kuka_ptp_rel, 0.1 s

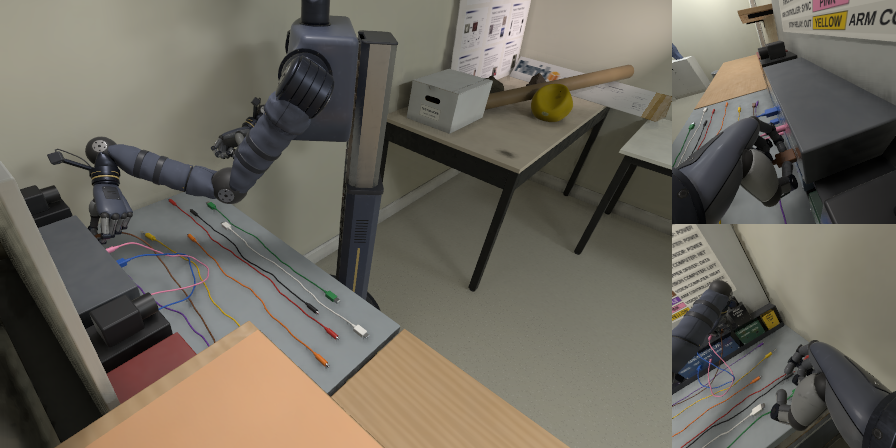R joints -34 7 4 132 62 -56 10, 319 -84 161, 0 87 -50, 100 1 0, 13, tips 17 27 107, 17 67 108, 6 43 74, -10 40 66, -21 39 59. L joints 32 -5 -1 77 -56 -115 124, 550 342 155, 27 37 -89, 70 -71 -9, 6, tips 20 -31 107, 20 -59 109, 7 -45 62, -10 -43 56, -22 -42 51. Torso joints 762. Base. Camera 58 1108 786, -7 -80 -59, -100 4 6

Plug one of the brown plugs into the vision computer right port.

L: PTP_REL {A1 0.01, A2 0.01, A3 0.05, A4 -0.15, A5 0.05, A6 0.12, A7 0.10}
L: GRIP(9.6)
L: SET_thumb({thumb_x -0.1, thumb_y 1.4, thumb_z 0.2})
L: SET_index({index_x -0.8, index_y -2.1, index_z 0.3})
